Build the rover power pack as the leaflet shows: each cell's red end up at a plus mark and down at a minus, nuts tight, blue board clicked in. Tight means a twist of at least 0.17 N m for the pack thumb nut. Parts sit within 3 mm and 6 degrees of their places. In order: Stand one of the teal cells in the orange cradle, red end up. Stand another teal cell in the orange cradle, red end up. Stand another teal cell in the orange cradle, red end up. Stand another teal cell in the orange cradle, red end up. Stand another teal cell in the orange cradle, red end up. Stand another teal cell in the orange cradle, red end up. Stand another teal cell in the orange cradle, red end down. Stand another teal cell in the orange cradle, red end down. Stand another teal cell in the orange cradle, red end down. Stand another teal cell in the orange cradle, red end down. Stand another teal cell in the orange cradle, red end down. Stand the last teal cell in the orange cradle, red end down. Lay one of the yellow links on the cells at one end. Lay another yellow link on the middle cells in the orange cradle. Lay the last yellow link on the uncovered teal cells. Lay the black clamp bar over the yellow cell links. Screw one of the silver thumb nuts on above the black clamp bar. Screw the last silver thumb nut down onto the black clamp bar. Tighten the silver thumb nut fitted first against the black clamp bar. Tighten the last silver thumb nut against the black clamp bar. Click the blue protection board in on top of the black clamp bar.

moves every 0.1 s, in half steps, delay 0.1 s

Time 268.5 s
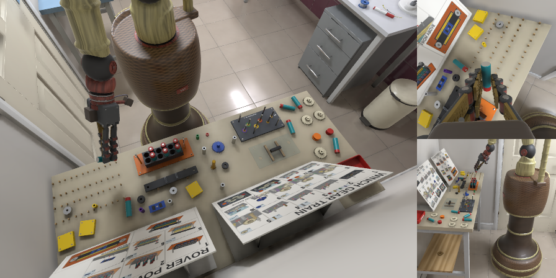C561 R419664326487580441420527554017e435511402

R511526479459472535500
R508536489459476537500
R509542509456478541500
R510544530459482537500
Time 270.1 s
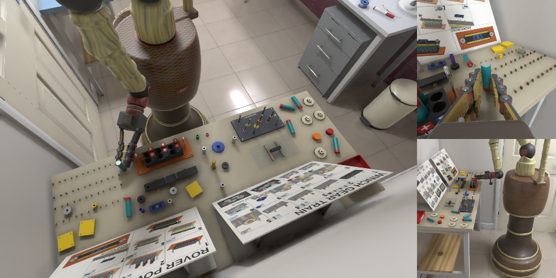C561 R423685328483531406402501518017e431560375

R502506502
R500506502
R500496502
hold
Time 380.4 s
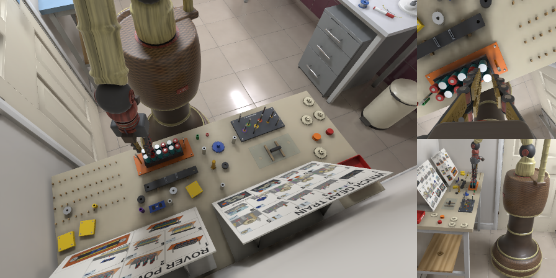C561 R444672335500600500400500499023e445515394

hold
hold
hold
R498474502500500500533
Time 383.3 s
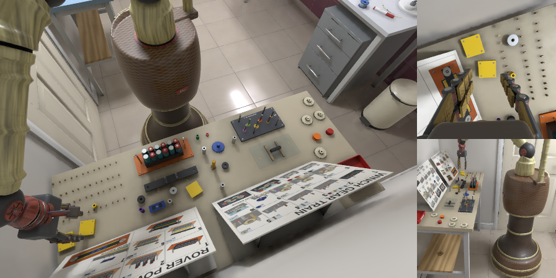C561 R402674273500600500486500599056e424549362

hold
hold
R499528504
R499560506
R501580506
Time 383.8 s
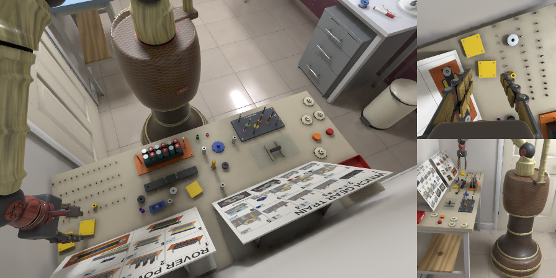C561 R402675273500600500486500599056e424550361

R500566502
R502538502
hold
hold
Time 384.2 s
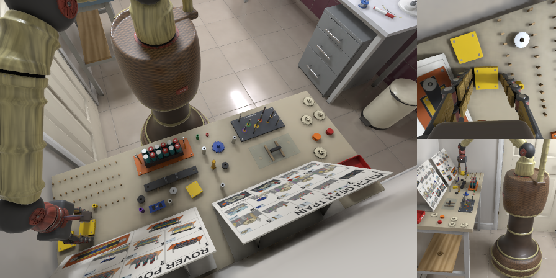C561 R402690274500600500486500599056e423558358

R499494504500498502460
R500496502500498502460
R500496502500500500460
hold
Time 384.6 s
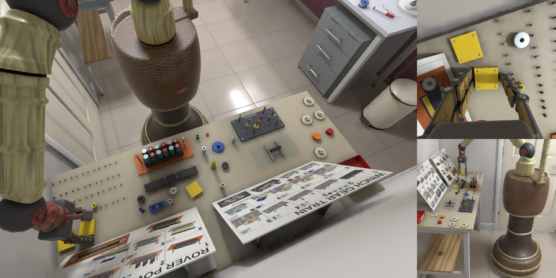C561 R402689274500600500486500599056e423558358

R499496504
R501496504498500500460
R502496502498500500490
R502496502500500500490
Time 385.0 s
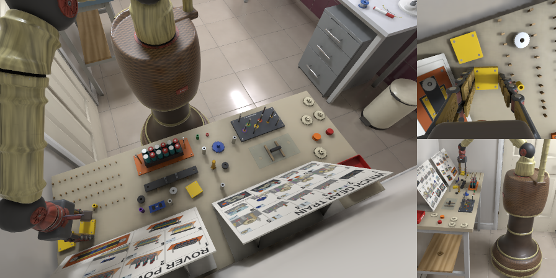C561 R402689274500600500486500599045e423558358

R500496502500500500490
hold
hold
hold
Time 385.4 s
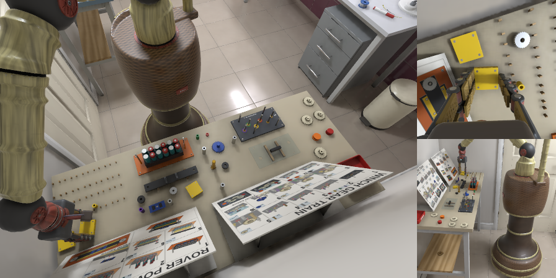C561 R402689274500600500486500599045e423558358

hold
hold
R502470502
R501440504
R502400502
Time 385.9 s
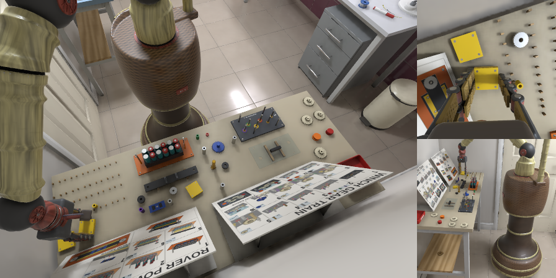C561 R402684273500600499486501599045e423554359

R503384508
R512392520
R527422538502498500500
R550460567502494500500
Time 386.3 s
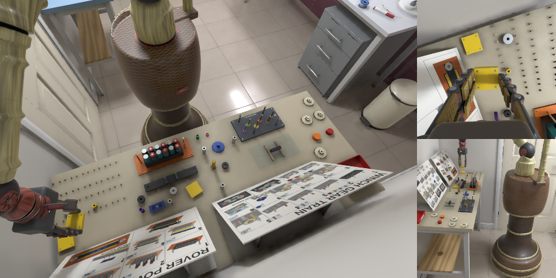C561 R404666276500600499486501599045e425543365

R567482589502492500500
R580496611502490500500
R586496616502488498500
R587498618502486498500
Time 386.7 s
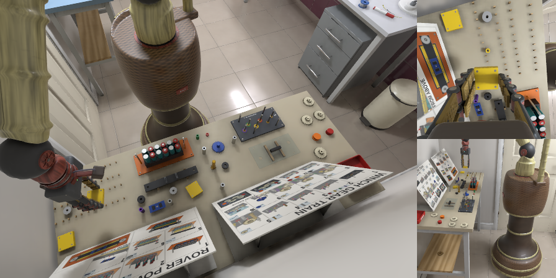C561 R418662295499600499480501598045e432529376

R586500616502486498500
R586500616502486498500
R584500616502484498500
R573504602502484498500
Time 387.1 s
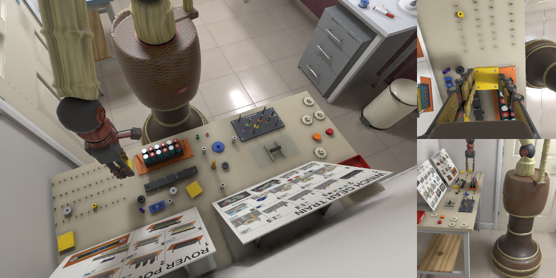C561 R436663319500600499470501595045e441517390

R560510582502488498500
R538526551502492498500
R517538522
R505530507
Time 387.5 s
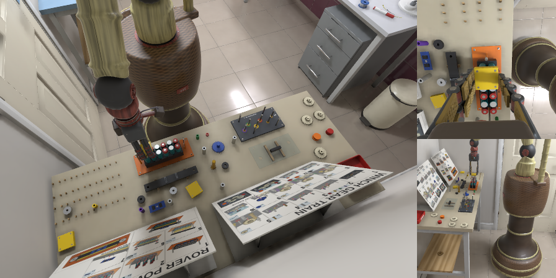C561 R447667333500600500462500593045e447513397

R500510502
hold
hold
hold
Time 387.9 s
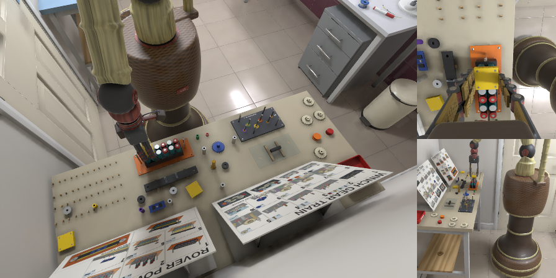C561 R447670333500600500462500593045e447515395

hold
R500498500
R500498500
hold
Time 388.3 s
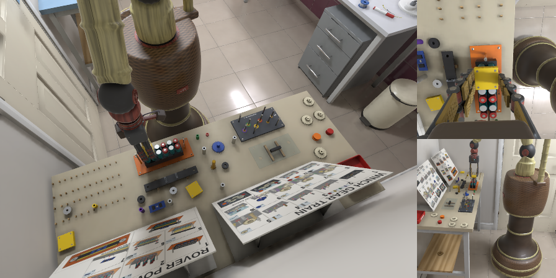C561 R447670333500600500462500593045e447515395

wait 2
R502498502
R502500502500498500500
R502502502
R501504504
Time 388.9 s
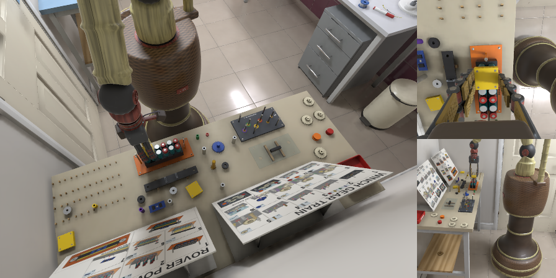C561 R447671333500600500461500592045e447516394

R501506504
R501508504
R500508502
R500506502
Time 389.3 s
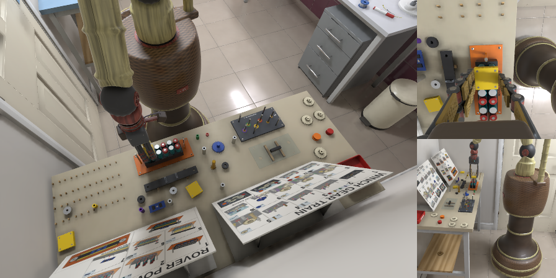C561 R447673333500600500461500592045e447517393

R500502502
hold
hold
R501498504500500500510
R501498504500500500508
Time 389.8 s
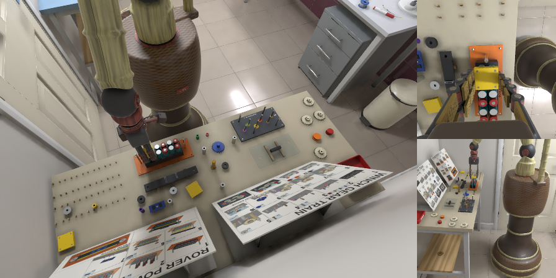C561 R447673333500600500461500592045e447517393

hold
R500498502
hold
hold
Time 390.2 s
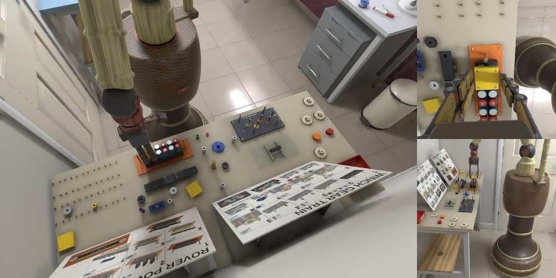C561 R447674333500600500461500592053e447517393

R502482502
R504458503
R515444494500498500503
R533446480500494500500
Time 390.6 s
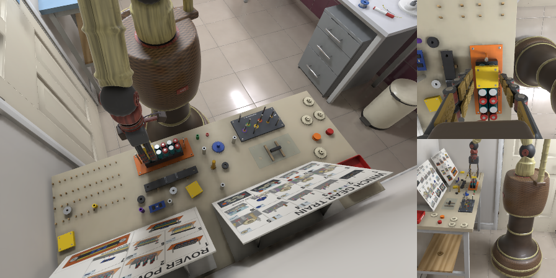C561 R447670333500600500461500592053e447515395

R560464459500490500500
R587484439500486500500
R606498427500484500500
R613502424500486500500
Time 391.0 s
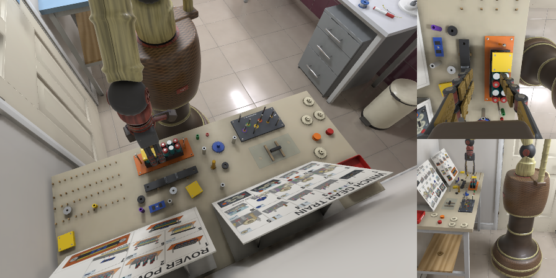C561 R462663323500600500454500589056e456516392

R606508429498488500500
R595522438498488498500
R573536453498492498500
R549546468498494498500
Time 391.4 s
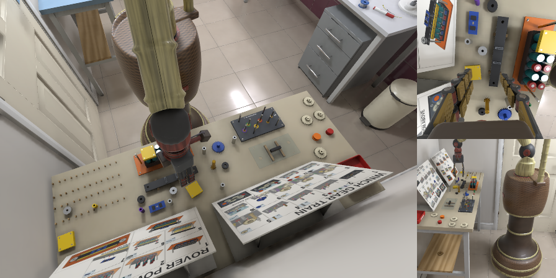C561 R481666310499600501447499585056e464523384

R524540483
R509520495
hold
hold
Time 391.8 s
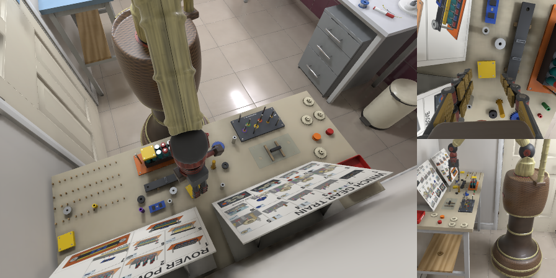C561 R488674305499600501445499583056e468530378

hold
hold
R500530502
R500562502
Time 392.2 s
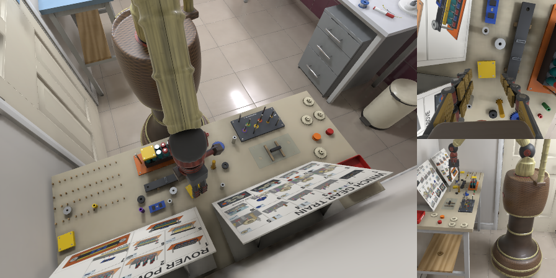C561 R488674305500600500445500583056e468530378

R499578506
R502566500
R500538502
hold
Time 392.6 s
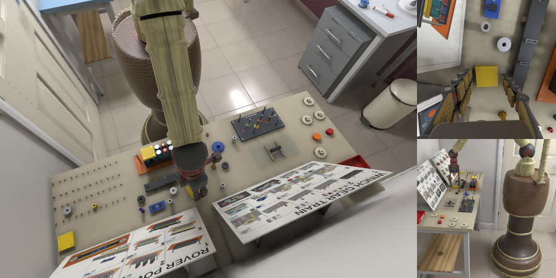C561 R488689305500600501445499583056e470540372

hold
R499494504498500500460
R502496502500500500460
R502498502500500500460
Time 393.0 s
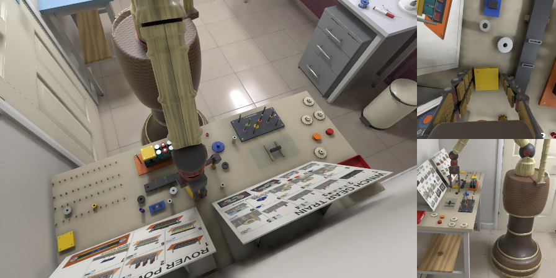C561 R488689305500600500445500583056e470540372

hold
hold
R500494502500500500460
R500496502500500500460
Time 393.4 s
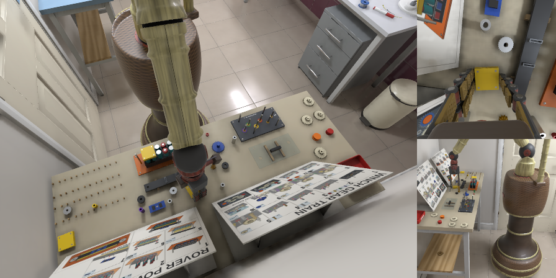C561 R488690305500600500445500583045e470540372

R500496502500500500490
R499498504500500500490
R500496502500500500490
hold
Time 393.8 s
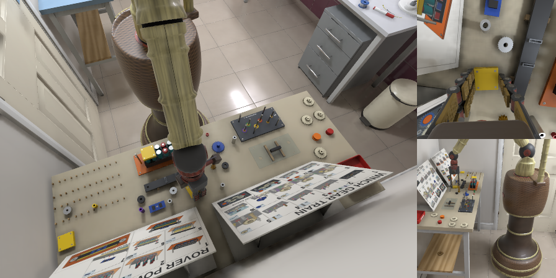C561 R488689305500600500445500583045e470540372

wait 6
R499496504
hold
hold
hold
R500472502
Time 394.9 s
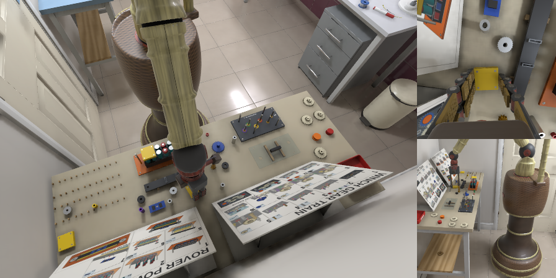C561 R488689305500600500445500583045e470540372

R500446502
R500414502
R497402510500502500500
R488408517
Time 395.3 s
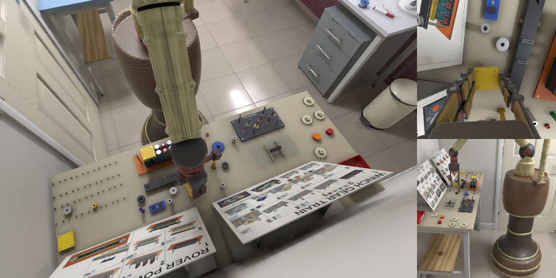C561 R488680305500600500445500583045e469534376

R474432531502504500500
R453462554502508500500
R434484574502510500500
R418496590502514502500
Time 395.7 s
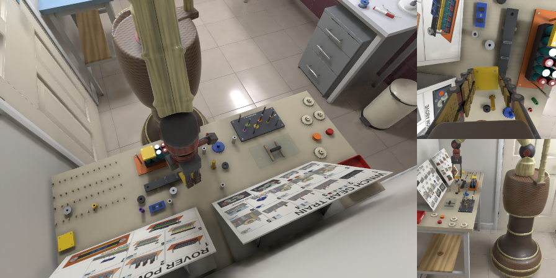C561 R481666313501600500449501586045e462520388

R413498595502516502500
R418500590500516502500
R429504581500514500500
R450514558502510500500
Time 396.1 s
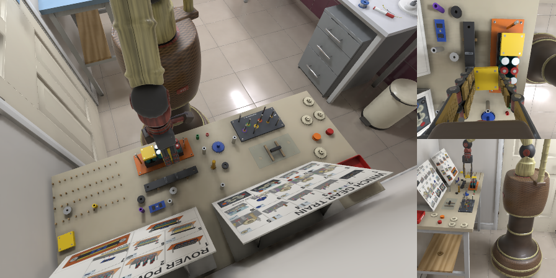C561 R463666332500600499458501591045e454513398

R472522533502506502500
R488518513
R497506506
hold
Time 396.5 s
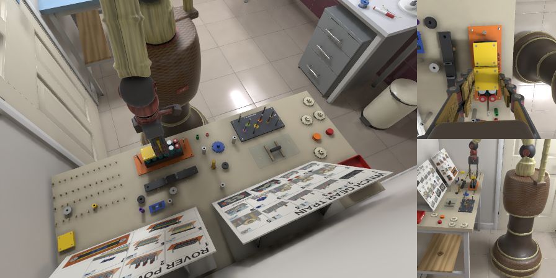C561 R458670338500600500462500592045e452514398

hold
hold
hold
hold
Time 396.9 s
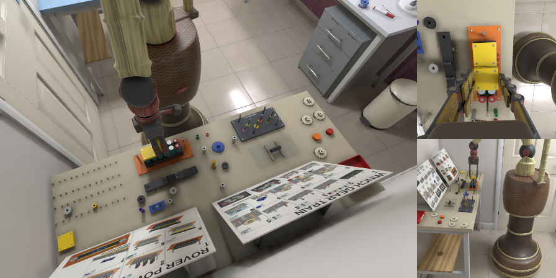C561 R458670338500600500462500592045e452514398

R502498502
R502502502
R502506502
R502506502
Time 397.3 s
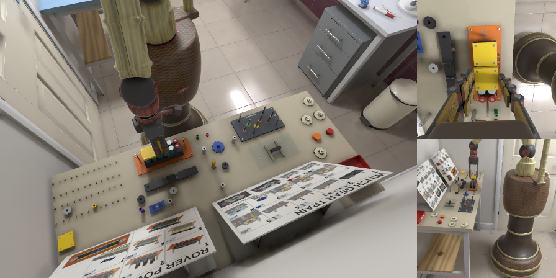C561 R458671338500600500462500592045e452515397

R500506502
R500506502
R500508502
hold
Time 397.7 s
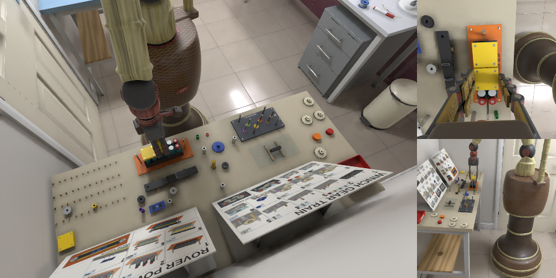C561 R458673338500600500462500592045e453516396

R499500504
R499498504
hold
hold
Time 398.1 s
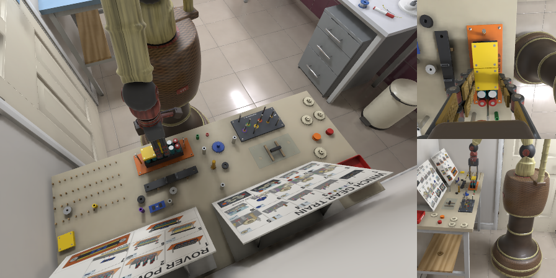C561 R458673338500600500462500592045e453516396

R502496502500500500510
R502496502500500500508
hold
hold
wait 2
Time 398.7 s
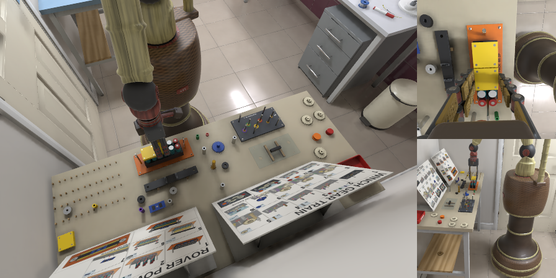C561 R458673338500600500462500592049e453516396

hold
hold
R498482502
R498456500
R487440488500502500503
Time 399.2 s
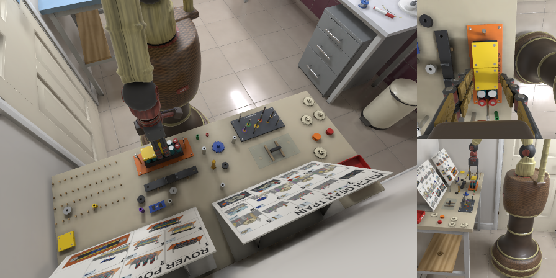C561 R458672338500600500462500592053e452514398

R470444468500504500500
R443464442500506500500
R421484413500508500500
R406498399500508500500
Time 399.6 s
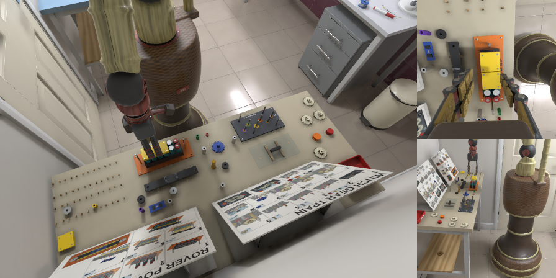C561 R450662329500600500465500594053e447514396

R401500394
R401498394
R401498394498498502500
R401498396
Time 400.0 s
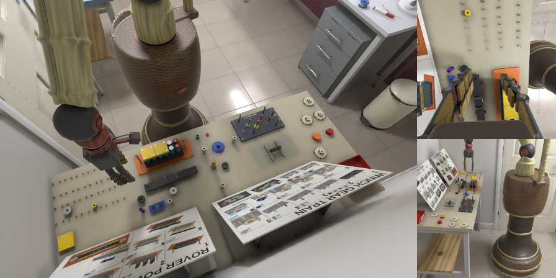C561 R432663309501600500467500594056e439521385

R401498394498496502500
R401498392498494502500
R403498392
R406506401498496502500
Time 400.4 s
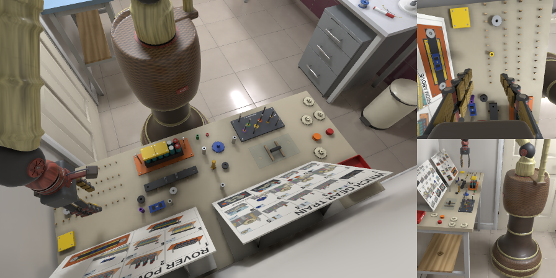C561 R411663287501600501465500594056e429534372

R415518410
R434534431
R456546452497498504500
R479542475
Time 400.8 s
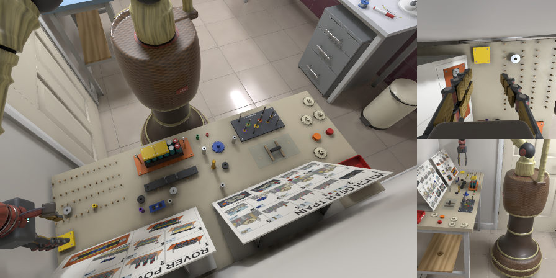C561 R392669266501600501463499593056e418557358

R495520493
R500500500
hold
hold
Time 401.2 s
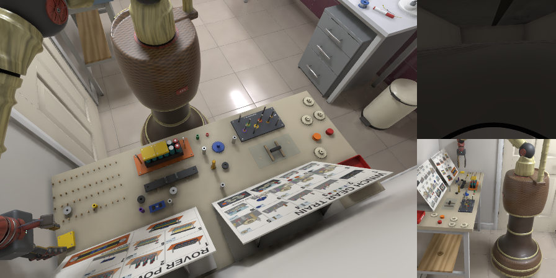C561 R390673264500600501462499593056e418560357

hold
R502498502
hold
R502496502
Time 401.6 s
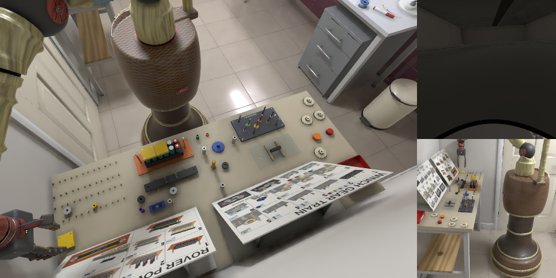C561 R390674264500600500462500593056e418560357

R502496502
hold
hold
R501528506
R501560508
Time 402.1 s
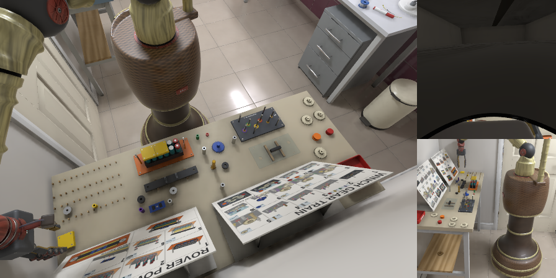C561 R390674264500600500462500593056e418561356

R501580508
R500566502
R501538504
R501510504
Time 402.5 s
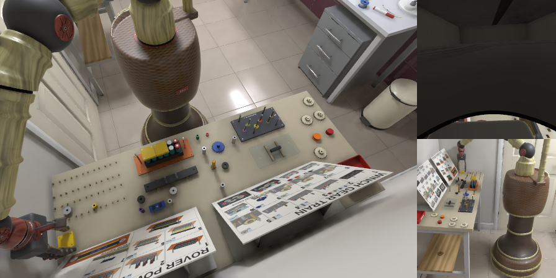C561 R390688264500600501462499593056e417569354

hold
R501494504498500500460
R500496502498500500460
R500496502500500500460
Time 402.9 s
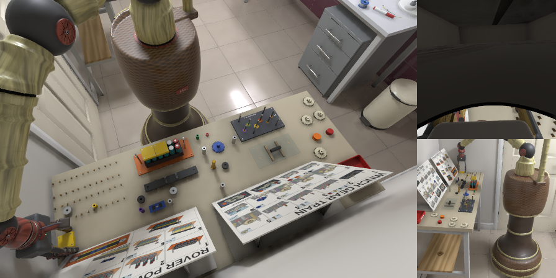C561 R391689265500600500462500593056e417569354

hold
R501496504500500500460
R502494502498500500490
R502494502500500500490
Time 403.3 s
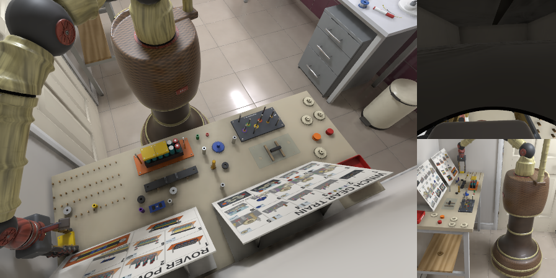C561 R390690265500600500462500593045e417570354

R499496504500500500490
hold
hold
hold
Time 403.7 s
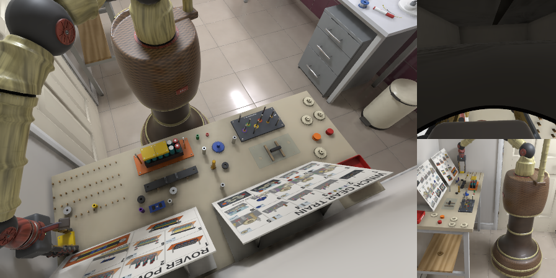C561 R390690265500600500462500593045e417570354

hold
hold
hold
R502494502
R501492504
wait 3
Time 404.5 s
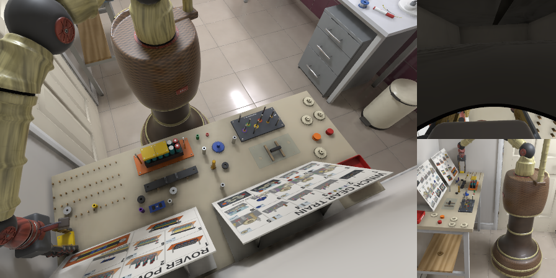C561 R391689265500600500462500593045e417569354

hold
R501470504
R503442504
R507406505
R513392510
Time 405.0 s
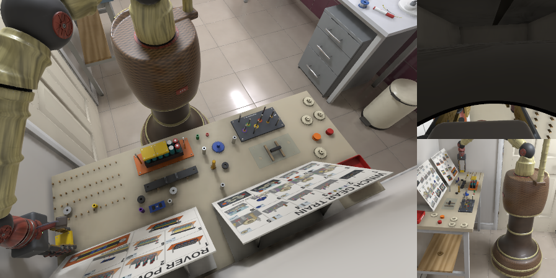C561 R391684265500600500462500593045e418565356

R512396514500502500500
R514418520502504500500
R535452541502504498500
R560476562
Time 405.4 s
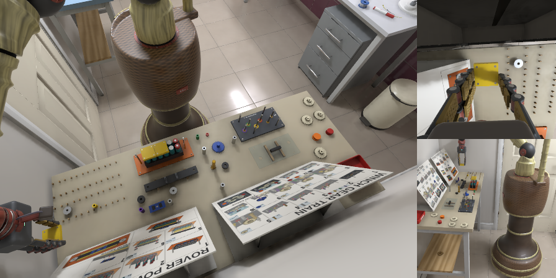C561 R393665267500600499464501593045e420551361

R586490586500504500500
R596490597
R602494602502504500500
R600498602502506498500
